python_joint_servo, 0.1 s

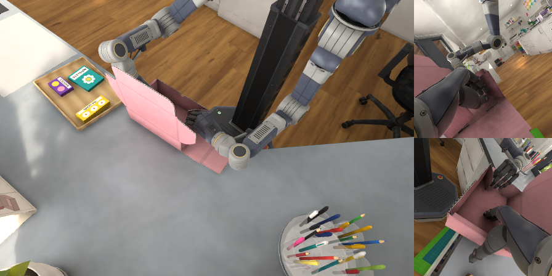R joints 49 43 -60 77 69 -98 -82, 449 -216 774, -1 -10 -100, -14 99 -9, 96, tips 15 -12 123, 21 106 124, 4 107 126, -13 107 121, -28 104 102. L joints 3 12 -8 75 81 -92 -93, 377 -30 783, -10 -67 -73, 10 73 -68, 3, tips 15 -38 124, 21 -55 125, 4 -57 126, -13 -57 122, -28 -59 109. Torso joints 531. Base. Camera 807 282 1554, -45 -26 -86, -65 75 11
right.servo_j([0.853, 0.746, -1.049, 1.345, 1.199, -1.716, -1.438])
right.gripper.move(0.096)
right.move_thumb(0.015, -0.012, 0.123)
right.move_index(0.021, 0.106, 0.124)
right.move_middle(0.004, 0.107, 0.126)
right.move_ring(-0.013, 0.107, 0.121)
right.move_little(-0.028, 0.104, 0.102)
left.servo_j([0.049, 0.212, -0.138, 1.306, 1.418, -1.614, -1.630])
left.gripper.move(0.003)
left.move_thumb(0.015, -0.038, 0.124)
left.move_index(0.021, -0.055, 0.125)
left.move_middle(0.004, -0.057, 0.126)
left.move_ring(-0.013, -0.057, 0.122)
left.move_little(-0.028, -0.059, 0.109)
torso.move(0.531)
base.move(0.000, 0.000, 0.000)

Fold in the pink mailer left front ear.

right.servo_j([0.840, 0.747, -1.075, 1.336, 1.156, -1.706, -1.420])
right.gripper.move(0.088)
right.move_thumb(0.015, -0.010, 0.124)
right.move_middle(0.004, 0.098, 0.129)
left.servo_j([0.043, 0.223, -0.142, 1.294, 1.423, -1.615, -1.631])
left.gripper.move(0.005)
left.move_thumb(0.015, -0.037, 0.125)
left.move_index(0.021, -0.057, 0.126)
left.move_middle(0.003, -0.057, 0.125)
left.move_ring(-0.012, -0.057, 0.121)
left.move_little(-0.028, -0.060, 0.109)
torso.move(0.530)
